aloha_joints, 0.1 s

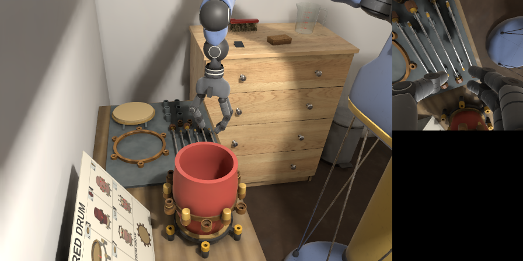R joints 103 60 -118 131 -69 -6 7, 551 -311 154, 4 8 -100, -87 48 1, 36, tips 0 -30 176, 15 28 178, -15 29 178. Torso joints 742. Base. Camera 810 571 782, -19 -79 -58, -98 21 3
[1.795, 1.056, -2.055, 2.292, -1.198, -0.113, 0.120, 0.23, 0.000, -0.030, 0.176, 0.015, 0.028, 0.178, -0.015, 0.029, 0.178, 0.742, 0.000, 0.000, 0.000]

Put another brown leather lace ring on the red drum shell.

[1.809, 1.138, -2.097, 2.236, -1.188, -0.108, -0.089, 0.23, 0.000, -0.029, 0.176, 0.015, 0.028, 0.178, -0.015, 0.030, 0.178, 0.743, 0.000, 0.000, 0.000]
